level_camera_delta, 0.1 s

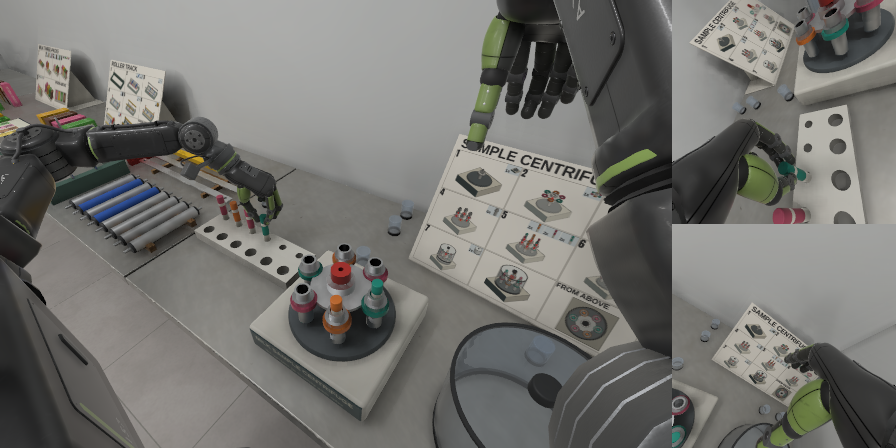R 168 128 329, 0 100 0, 67 0 74, 96, tips 15 -12 123, 21 106 124, 4 106 125, -13 107 122, -28 104 102. L -184 454 597, 0 100 0, -100 0 9, 9, tips 15 -34 124, 24 -57 125, 6 -59 125, -10 -40 62, -20 -39 56. Base. Camera 550, -2 62 78, 100 3 0

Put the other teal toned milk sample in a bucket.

R500500500 L501488500500500500491t501486496i498508497m500507497r500500497l500499499 B500500500
